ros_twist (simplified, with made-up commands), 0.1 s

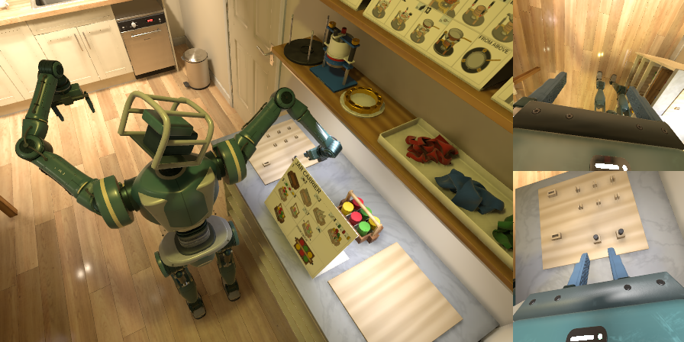R 106 -648 157, 64 1 -77, 2 -100 0, 34. L 530 262 418, 0 0 -100, 0 -100 0, 110. Base. Camera -657 35 1274, 55 -28 -79, -44 -90 1

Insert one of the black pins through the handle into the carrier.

right_twist: {linear: {x: 0.181, y: 0.020, z: -0.149}, angular: {x: 0.01, y: -0.20, z: -0.02}}
right_gripper: {position: 0.034}
left_twist: {linear: {x: 0.000, y: 0.000, z: 0.000}, angular: {x: 0.00, y: 0.00, z: 0.00}}
left_gripper: {position: 0.110}
cmd_vel: {linear: {x: 0.000, y: 0.000}, angular: {z: 0.00}}
